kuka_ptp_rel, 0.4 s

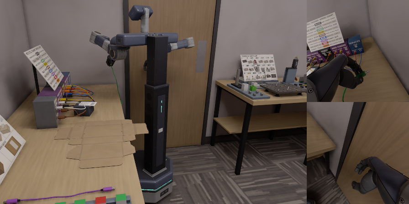R joints 103 97 -106 124 77 -34 36, 380 -330 172, 2 21 -98, 100 -8 0, 29, tips 15 25 124, 24 69 125, 6 69 125, -10 40 66, -21 40 59. L joints -1 106 -104 90 75 -110 165, 487 27 248, 35 -3 -94, -29 -95 -8, 9, tips 15 -33 125, 24 -56 125, 7 -57 125, -10 -43 56, -22 -42 50. Torso joints 649. Base. Camera -1335 1163 667, 69 -64 -35, -67 -74 2

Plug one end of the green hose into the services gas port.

R: PTP_REL {A1 -0.11, A2 -0.05, A3 -0.07, A4 -0.23, A5 0.16, A6 0.03, A7 -0.20}
R: GRIP(29.3)
L: PTP_REL {A1 -0.15, A2 -0.07, A3 -0.07, A4 -0.28, A5 -0.04, A6 0.03, A7 -0.14}
L: GRIP(0.0)
SET_base({forward 10.2, left -3.2, turn_left -0.35})
